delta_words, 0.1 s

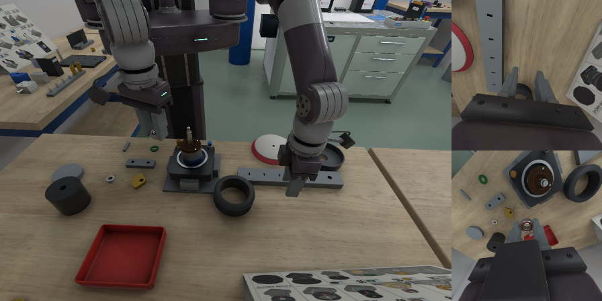R -159 303 388, 0 100 0, 91 0 -41, 27. L 165 403 314, 0 100 0, -6 0 -100, 36. Base. Camera 499, 1 68 73, 100 -2 0

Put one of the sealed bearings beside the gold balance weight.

R left 39 down 5 near 26 tipaway 0 close 27 L right 0 B500500500
